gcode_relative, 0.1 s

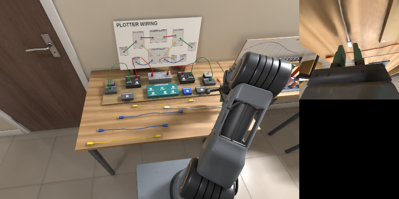R 455 -314 51, -2 -20 -98, 100 -9 0, 24. Base. Head -7 52. Camera 15 158 693, 62 -7 -78, -11 -99 0

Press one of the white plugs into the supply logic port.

G4 P0
